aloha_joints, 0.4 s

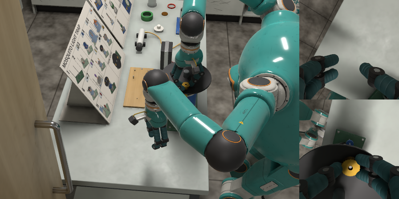R joints 148 23 -85 97 123 -78 66, 311 139 215, 0 0 -100, 83 56 0, 16, tips 0 -17 145, 12 17 146, -12 16 146. L joints 105 111 -73 132 -73 85 -2, 352 349 151, 0 0 -100, 68 -74 0, 30, tips 0 24 145, 12 -23 146, -12 -23 146. Torso joints 407. Base. Camera 102 1163 1140, 23 -68 -69, -95 -32 1
[1.826, 1.937, -1.283, 2.309, -1.271, 1.480, -0.031, 0.23, 0.000, 0.024, 0.145, 0.012, -0.023, 0.146, -0.012, -0.023, 0.146, 2.576, 0.402, -1.488, 1.686, 2.140, -1.361, 1.151, 0.13, 0.000, -0.017, 0.145, 0.012, 0.017, 0.146, -0.012, 0.016, 0.146, 0.407, 0.000, 0.000, 0.000]

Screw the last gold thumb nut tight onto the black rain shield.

[1.827, 1.937, -1.281, 2.310, -1.270, 1.481, -0.030, 0.24, 0.000, 0.024, 0.145, 0.012, -0.023, 0.146, -0.012, -0.023, 0.146, 2.664, 0.401, -1.584, 1.678, 2.236, -1.285, 1.978, 0.01, 0.000, -0.006, 0.140, 0.012, 0.009, 0.143, -0.012, 0.008, 0.143, 0.407, 0.000, 0.000, 0.000]
